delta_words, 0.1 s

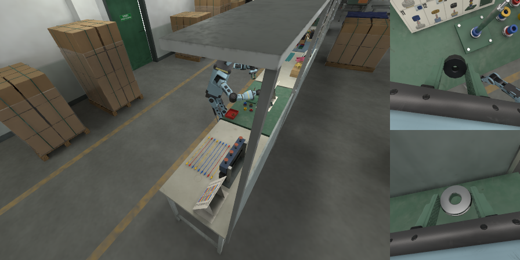R 843 1220 1659, 69 55 -47, -57 0 -82, 56. L 796 1191 2287, 17 88 -45, -94 -1 -35, 38. Base. Camera 2272, -5 69 72, 100 7 0

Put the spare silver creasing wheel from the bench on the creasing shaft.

R left 1 up 5 tipaway 0 close 10 L left 1 up 3 away 1 tipaway 0 close 6 B500500500
